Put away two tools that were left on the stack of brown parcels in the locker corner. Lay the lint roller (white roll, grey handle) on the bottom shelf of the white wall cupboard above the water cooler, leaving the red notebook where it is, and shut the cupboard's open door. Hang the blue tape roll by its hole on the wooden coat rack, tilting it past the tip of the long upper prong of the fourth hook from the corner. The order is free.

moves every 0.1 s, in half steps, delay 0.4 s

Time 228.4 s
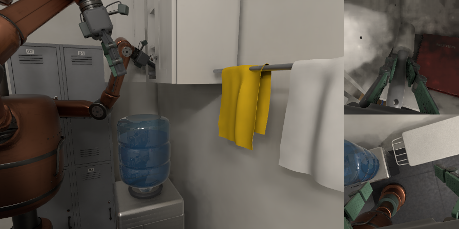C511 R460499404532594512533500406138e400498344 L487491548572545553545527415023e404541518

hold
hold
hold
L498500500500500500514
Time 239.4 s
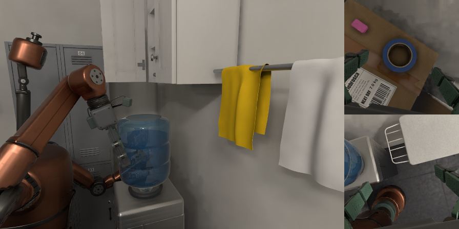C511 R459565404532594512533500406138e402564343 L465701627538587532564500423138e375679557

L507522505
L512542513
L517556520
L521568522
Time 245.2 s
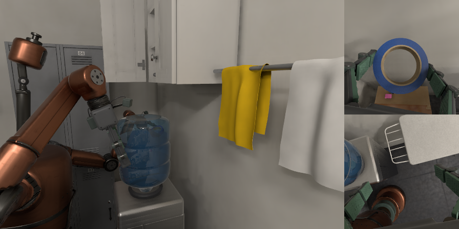C511 R460565404532594512533500406138e402564343 L472601631574553541526535410111e392645578

L500368502493494457500
L498372500495494456500
L498384500495494460500
L498402500496494464500
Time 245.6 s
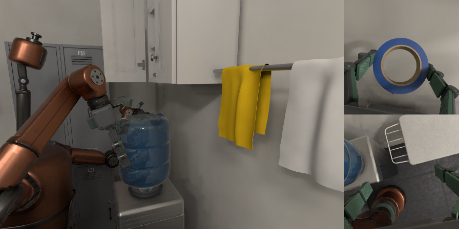C511 R460565404532594512533500406138e402564343 L473578631585532542537522410111e396638576

L500424500497496474500e516476482
L498450500498496482500
L498470500
hold
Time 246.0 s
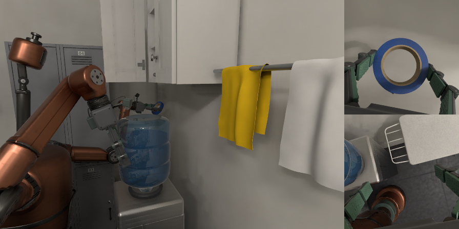C511 R460565404532594512533500406138e402564343 L473553631589510545544506411111e401629573

L500496500502500498500
hold
L500500498
L498498498
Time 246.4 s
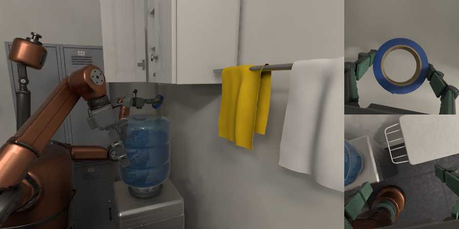C511 R460565404532594512533500406138e402564343 L473545631589501546546500411111e402626572

R498494500e498494498 L496490500e497492504
R496482500e498484498 L496478502e491480511
R496468499500500498500e496470499 L496464502e485466512
R496454499e496458500 L494452501e481454512
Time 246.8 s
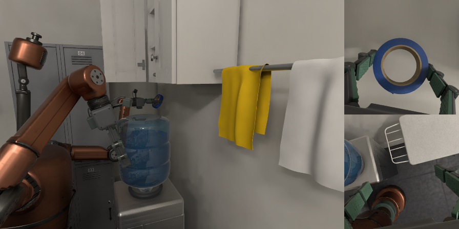C511 R460565404532594512533500406138e402564343 L473544631589500546546500411111e402627572

R496444499e498450502 L496442499e481444510
R498438500e503446506 L498436498e483438510
R500442500e502448504 L500442500e485442506
R500444500e500448504 L498444500e485444506
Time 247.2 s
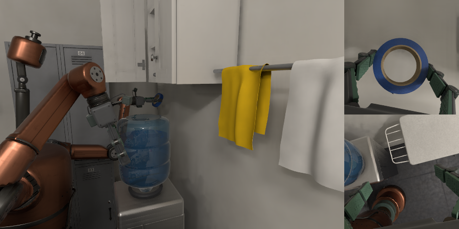C511 R459562404532594512534500406138e402562343 L473541631589500546546500411111e401624573

R498450500e498450500 L498450500e484450504
R498446500e498448500 L498446500e486448504
R500450500e496450500 L500450500e486450502
R500450500e498450500 L500450500e488450501
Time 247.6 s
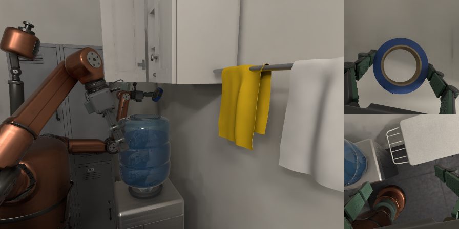C511 R459552404532594512533500406138e402553344 L472530631589500546546500411111e398613575

R500450500e498452500 L500452500e488450501
R500448500e498450500 L500450500e488448501
R500450500e498448500 L500450500e488448501
R500450500e498448500 L500448500e488448501
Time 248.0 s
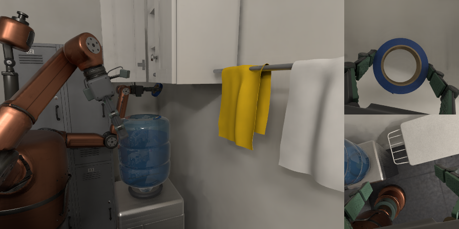C511 R459542404532594512533500406138e402543344 L472521631589500546546500411111e395603575

R500448500e498448500 L500448500e490448503
R500450500e498450500 L500450500e490450503
R500450500e500450502 L500452500e491450505
R500450500e500450502 L500452502e491450505
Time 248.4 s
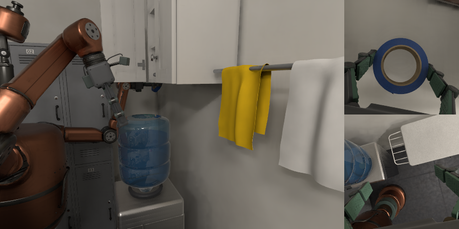C511 R459533404532594512533500406138e402534344 L473512631589500546546500411111e393594575

R500456500e498452500 L500456502e489454505
R500466500e493456495 L500466502e489464505
R500480500e495472495 L500480500e491478505
Re498486498 Le493492505
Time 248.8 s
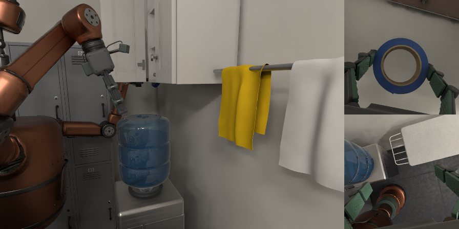C511 R459523404532594512534500406138e401523344 L473502631589500546546500411111e391582576

hold
hold
hold
R498498500
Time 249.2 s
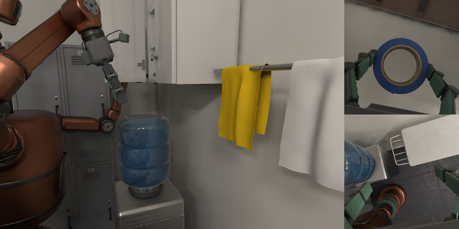C511 R459518404532594511533500406138e401517344 L473497631589500546546500411111e390578577

hold
L498490500
L498480498500502500500
L498456496500504498500
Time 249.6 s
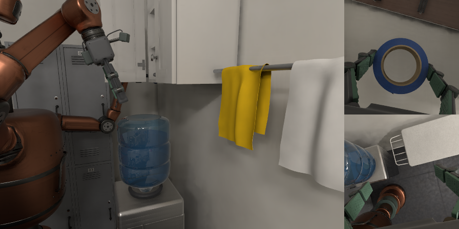C511 R460518404532594511533500406138e401517344 L473497631589500546546500411111e389578577

L493430495500508498500
L493406493501510496500
L491386491501512496500
L493376489501512494500
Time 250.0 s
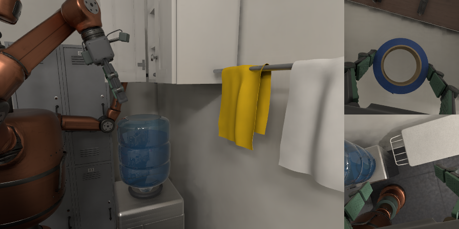C511 R460518404532594512533500406138e401517344 L473495631589500546546500411111e389577578

L495370493501512494500
L503376496503510494500
L512382503503508494500
R498498500500500502500 L525400507503506494500
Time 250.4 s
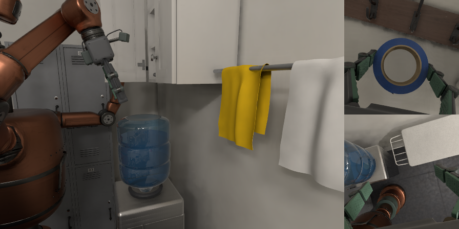C511 R460518404532594512533500406138e400517344 L473481630591498541541500409111e390564579

L536420512
L546448514
R500500500 L551472518500500500500
L551496518
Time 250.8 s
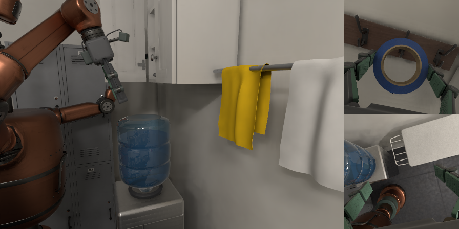C511 R460518404532594512533500406138e401517344 L474456630594495534534500406111e388538579

L547510518498500502500
L542520517
L536524516
L532528512
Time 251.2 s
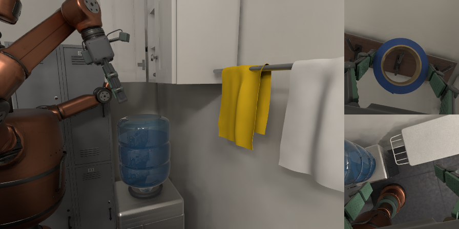C511 R459518404532594512533500406138e401517344 L481447632594494533533500406111e387527576

L527530509501498496500
L525530507503498490500
L523530507506500483500
L521526507509500479500
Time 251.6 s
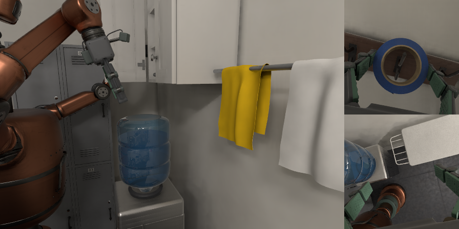C511 R460518404532594512533500406138e401517344 L489450635594495533533500406111e386522574

L519522508511500472500
L517518506510500469500
L517516504510500469500
L513514504509500473500
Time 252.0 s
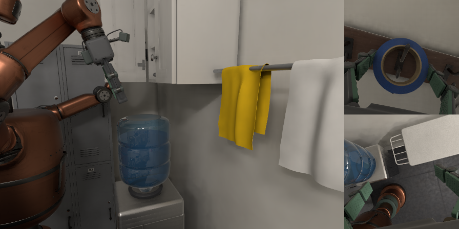C511 R459518404532594512533500406138e401517344 L494455637594490534534499406111e388528575

L510514503507500479500
L504510501506500485500
L502506502
L500502500501500496500
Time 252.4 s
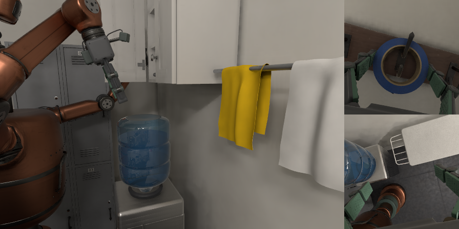C511 R460518404532594512533500406138e401517344 L497459638590472532533499406111e391542576

hold
L498500500
hold
hold
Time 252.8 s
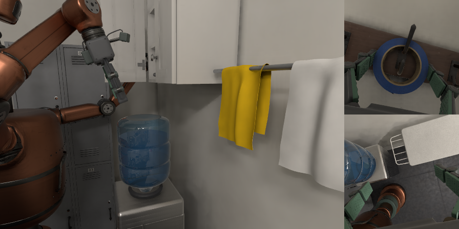C511 R460518404532594512533500406138e401517344 L499461639587461531533500406111e392548577

hold
hold
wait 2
L498498500500500500527
hold
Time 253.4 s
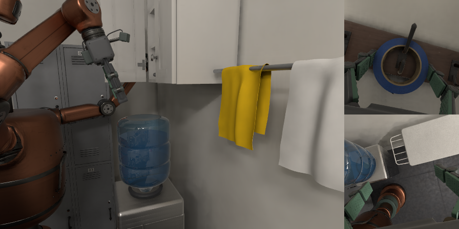C511 R460518404532594512533500406138e401517344 L499462639587461531533500406111e392548577

hold
hold
L498500500
hold
L494500499
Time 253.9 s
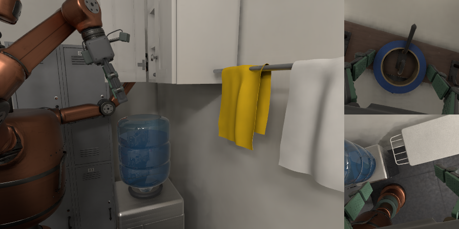C511 R459518404532594512533500406138e401517344 L498461639587461531533500406122e392548577

L487502496498500502500
L475504491497500506500
L460504483495502511500
L440502473491506509460
